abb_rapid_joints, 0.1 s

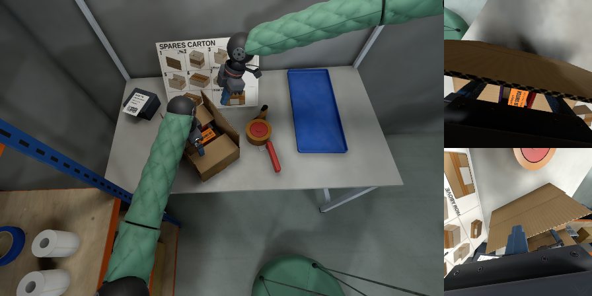R joints 83 32 -108 82 103 -52 -36, 865 -85 201, -1 36 -93, -98 16 7, 0. L joints 45 22 -56 81 47 -94 -43, 828 83 106, 0 0 -100, 100 4 0, 110. Torso joints 916. Base. Camera 414 157 845, 40 -19 -90, -52 -85 -6
T_ROB_R: MoveAbsJ [82.7,32.1,-107.6,82.5,102.7,-52.2,-36.5], vmax, fine, tool0;
T_ROB_R: g_MoveTo 0.0;
T_ROB_L: MoveAbsJ [44.6,22.0,-56.2,81.3,46.8,-93.7,-42.5], vmax, fine, tool0;
T_ROB_L: g_MoveTo 109.7;
Set_torso [915.6];
Set_base [0.0,0.0,0.0];

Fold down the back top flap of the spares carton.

T_ROB_R: MoveAbsJ [79.7,30.5,-103.9,76.5,107.1,-55.1,-49.8], vmax, fine, tool0;
T_ROB_R: g_MoveTo 0.3;
T_ROB_L: MoveAbsJ [44.5,22.0,-56.2,81.3,46.8,-93.4,-42.6], vmax, fine, tool0;
T_ROB_L: g_MoveTo 110.0;
